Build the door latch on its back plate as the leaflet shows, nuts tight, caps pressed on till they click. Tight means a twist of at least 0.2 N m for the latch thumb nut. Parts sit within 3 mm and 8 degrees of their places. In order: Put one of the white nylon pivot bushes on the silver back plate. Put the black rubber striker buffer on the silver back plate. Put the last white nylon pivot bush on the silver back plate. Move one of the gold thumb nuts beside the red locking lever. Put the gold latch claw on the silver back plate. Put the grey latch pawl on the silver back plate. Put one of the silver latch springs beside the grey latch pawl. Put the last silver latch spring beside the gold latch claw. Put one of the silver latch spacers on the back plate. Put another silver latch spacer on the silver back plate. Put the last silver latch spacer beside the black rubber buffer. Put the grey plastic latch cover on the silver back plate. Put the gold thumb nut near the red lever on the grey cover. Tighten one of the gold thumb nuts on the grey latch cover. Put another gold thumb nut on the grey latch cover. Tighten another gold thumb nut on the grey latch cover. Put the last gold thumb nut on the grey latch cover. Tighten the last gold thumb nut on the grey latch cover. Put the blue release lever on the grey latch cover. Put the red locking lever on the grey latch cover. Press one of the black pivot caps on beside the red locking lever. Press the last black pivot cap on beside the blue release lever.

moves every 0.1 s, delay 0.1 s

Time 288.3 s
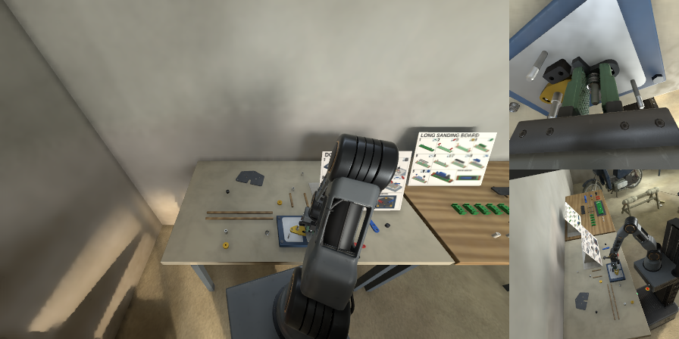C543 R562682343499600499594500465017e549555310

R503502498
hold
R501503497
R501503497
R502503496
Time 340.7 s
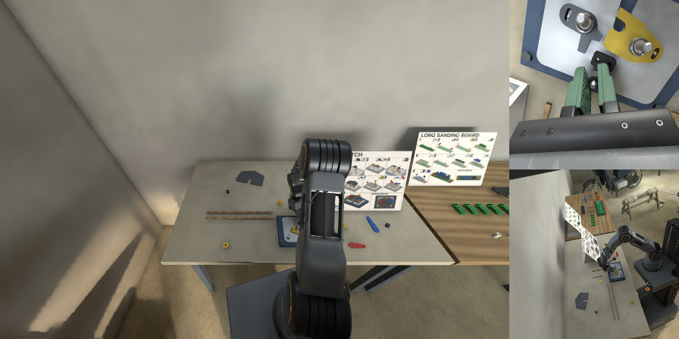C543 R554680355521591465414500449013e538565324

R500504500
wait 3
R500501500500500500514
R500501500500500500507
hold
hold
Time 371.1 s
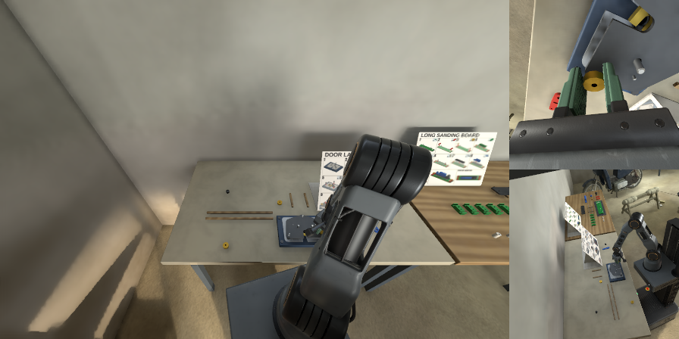C543 R571675334501600501457500590024e551550300

R500501499500557500500
R500501499499557500500
R500501500499557501500
R500501500500557500500
R500500499500557500500
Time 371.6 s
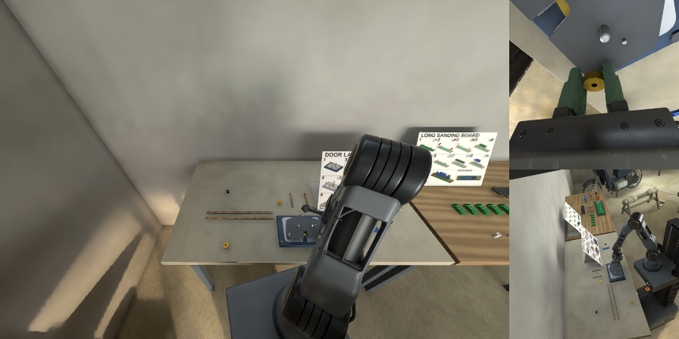C543 R571675334500600500560500580024e551550300

R500500499500557500500
R500500499500557500500
R500500499500557500500
R500501500500557500500
R500500500500557500500
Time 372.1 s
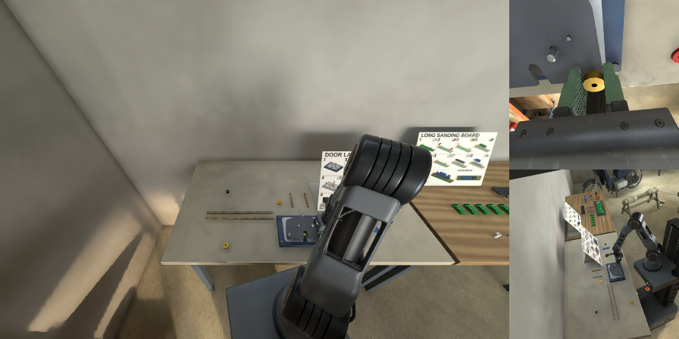C543 R571675334500600500599500484024e551550300

R500500500500557500500
R501500500500557500500
R501500500500557500500
R501500500500557500500
R501501500501557500500
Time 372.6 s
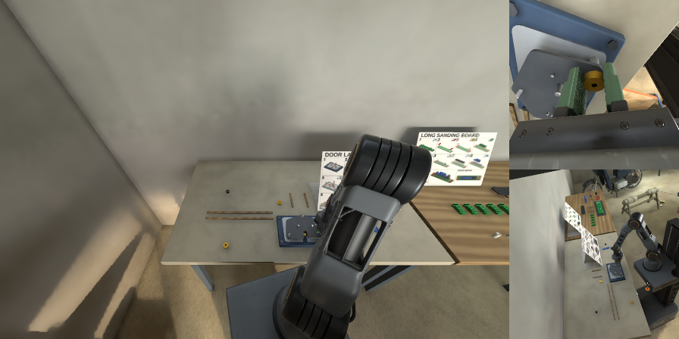C543 R571675334500600499531500405024e551550300

R501500500500557499500
R501500500500558500500
R501500500500557500500
R501500500500557499500
R501500500500557499500
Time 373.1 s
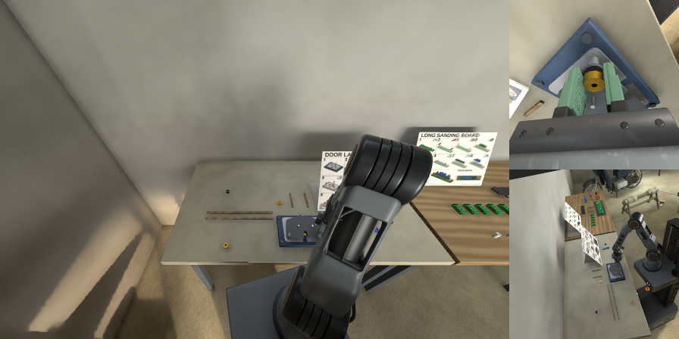C543 R571675334500600500430500429024e551550300

R501500500500557500500
R501500500500557500500
R501500500500553500515
R501500500500533500507
hold
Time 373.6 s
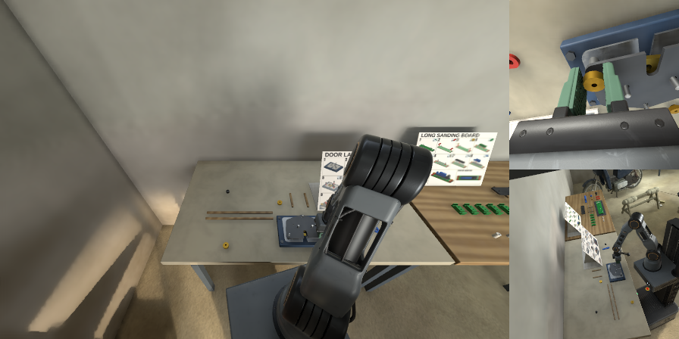C543 R571675334499600500403499522024e551550300

hold
R501500500500500499500
R500500500
hold
hold
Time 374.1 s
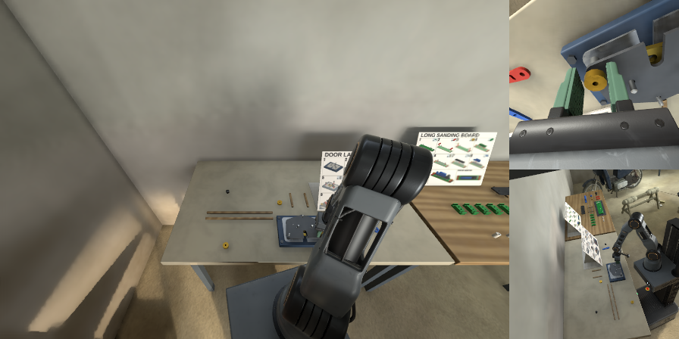C543 R571675334500600500404500527031e551550300

hold
R500500500500475500500
R500501500500450500500
R500501500499443500500
R500500500500443500500
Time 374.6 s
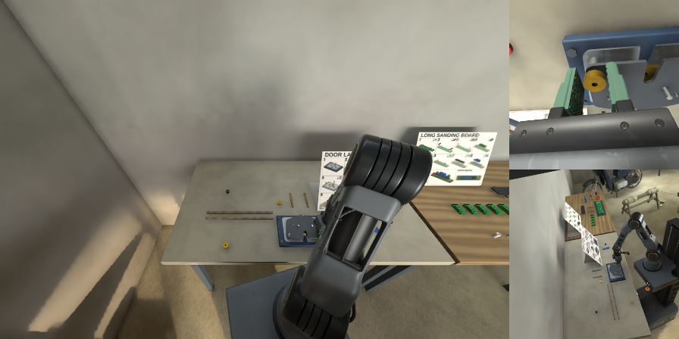C543 R571675334500600500405500469031e551550300

R499500500500442500500
R500500500500442500500
R500500500500442500500
R500500500500442500500
R500500500500442500500
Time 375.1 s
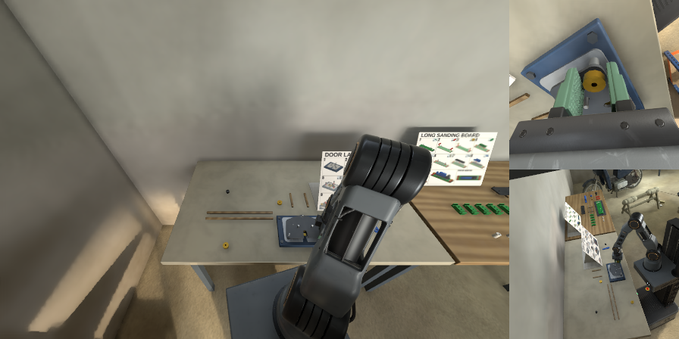C543 R570675334500600500486500401031e551550300

R500500500500442500500
R500500500500442500500
R500500500500442500500
R500500500500442500500
R500500500500442500500
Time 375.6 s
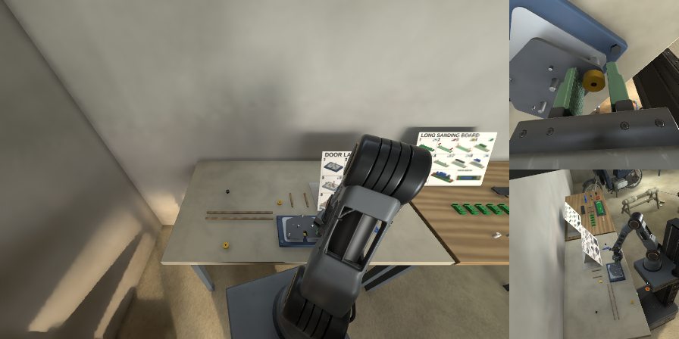C543 R570675334500600500582500443031e551550300

R500499500500442500500
R500499500500443500500
R500500500500442499500
R500501500500442499500
R500500500500442500500
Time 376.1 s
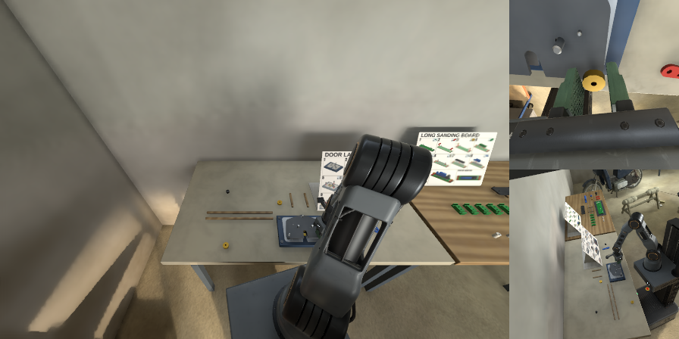C543 R571675334500600500588500548031e551550300

R500500500500442500500
R500500500500442500500
R500500500500442500500
R500500500500442500500
R500500500500442500500
